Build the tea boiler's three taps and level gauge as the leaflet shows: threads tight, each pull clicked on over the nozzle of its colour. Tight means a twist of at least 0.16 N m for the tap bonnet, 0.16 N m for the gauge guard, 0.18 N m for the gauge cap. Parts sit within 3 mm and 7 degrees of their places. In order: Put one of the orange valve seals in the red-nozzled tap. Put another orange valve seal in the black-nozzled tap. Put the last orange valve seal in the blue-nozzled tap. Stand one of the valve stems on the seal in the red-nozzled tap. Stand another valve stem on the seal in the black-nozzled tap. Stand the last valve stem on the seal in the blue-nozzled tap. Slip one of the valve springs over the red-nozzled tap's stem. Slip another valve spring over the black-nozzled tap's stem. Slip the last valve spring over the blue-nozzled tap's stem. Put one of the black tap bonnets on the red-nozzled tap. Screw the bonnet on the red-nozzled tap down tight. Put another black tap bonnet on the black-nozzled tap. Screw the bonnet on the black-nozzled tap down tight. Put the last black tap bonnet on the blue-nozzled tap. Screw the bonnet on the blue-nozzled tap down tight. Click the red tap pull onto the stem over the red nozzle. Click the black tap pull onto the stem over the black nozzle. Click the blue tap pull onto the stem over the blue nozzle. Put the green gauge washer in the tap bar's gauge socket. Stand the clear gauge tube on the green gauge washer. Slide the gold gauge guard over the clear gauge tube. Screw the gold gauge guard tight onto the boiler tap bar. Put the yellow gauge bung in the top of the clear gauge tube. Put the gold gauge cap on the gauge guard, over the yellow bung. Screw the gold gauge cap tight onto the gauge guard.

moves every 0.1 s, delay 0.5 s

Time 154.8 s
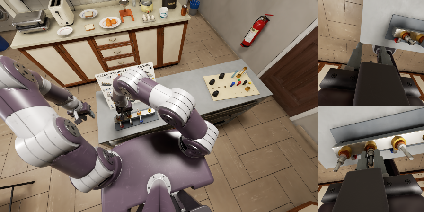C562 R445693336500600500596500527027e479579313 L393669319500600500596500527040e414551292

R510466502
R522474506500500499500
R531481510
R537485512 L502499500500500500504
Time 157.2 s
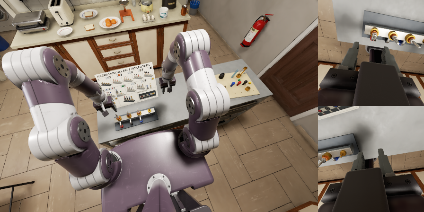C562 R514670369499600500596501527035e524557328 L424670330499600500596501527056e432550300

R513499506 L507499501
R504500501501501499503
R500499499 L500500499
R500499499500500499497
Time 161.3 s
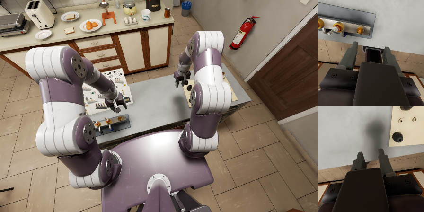C562 R536670380501600500596499526035e533561333 L437670335500600500596500527061e437551301

B501428499
R499499498500500500503 B501429499
B501430500
R499499499500500500497 B501432500
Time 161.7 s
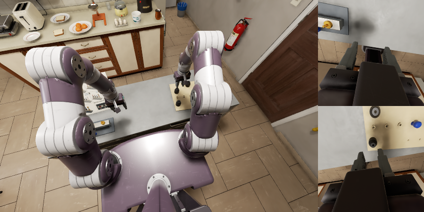C562 R536670380501600501596499526032e532561333 L437670335500600500596500527061e437551301

R499499499 B501434500
B500437500
B500439500
B501442500
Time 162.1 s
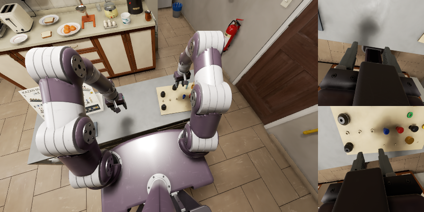C562 R536670380501600500596499526035e532561333 L437670335500600500596500527061e436551301

B501446499
R499499499500500500503 B500451499
B500455500
R498498498500500500497 B501459500
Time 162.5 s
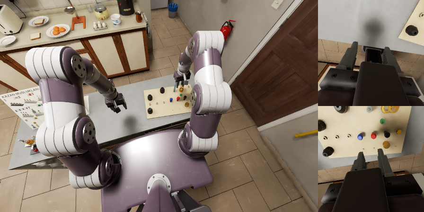C562 R536670380501600500596499526032e532561333 L437670334500600500596500527061e437551301

B501464500
B500469500
B500475500
B500480500
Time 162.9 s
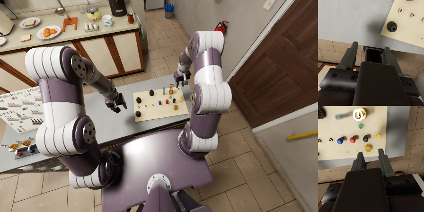C562 R536670380500600500596500526035e533561333 L437670334500600500596500527061e437551301

B500486500
R499498498500500500503 B500492500
hold
R498499499500500500497
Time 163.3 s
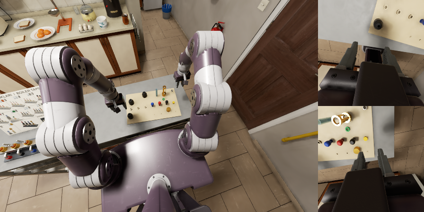C562 R536670380500600500596500526032e534561333 L437670334500600500596500527061e438551302

hold
R500499499
hold
hold
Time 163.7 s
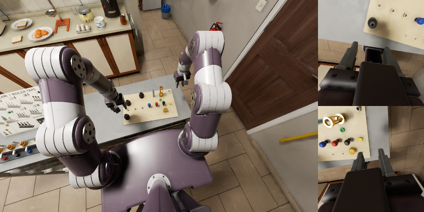C562 R536670380500600500596500526035e535561333 L437670335500600500596500527061e439551302

hold
R499499499500500499503
hold
R500499499501500500497
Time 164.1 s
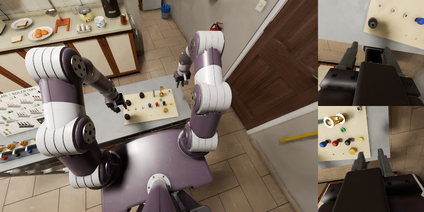C562 R536670380500600500596500526032e537561334 L437670335500600500596500527061e441551302

hold
R500499498500500500500
hold
hold
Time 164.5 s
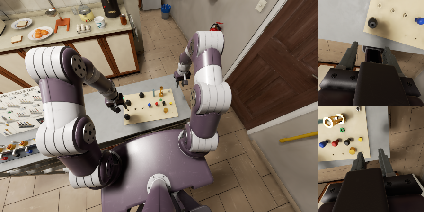C562 R536670380501600500596499526035e536561334 L437670335500600500596500527061e440551302

R496503504500504500500 L499504500
R493507509500508500503 L499510501
R489511514500512500500 L499516503
R486513517500516500497 L499519504
R486513519501517500500 L499520504
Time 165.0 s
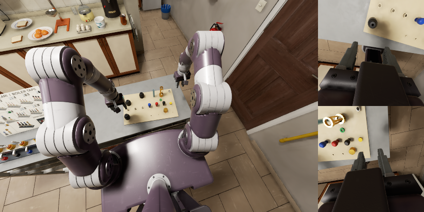C562 R536670380501600500596499526032e536561334 L437670335500600500596500527061e440551302

R486513519501517500497 L499520503
R485514519501517501500 L499519503
R485515519501516501500 L499519503
R487517517501514500500 L499520504
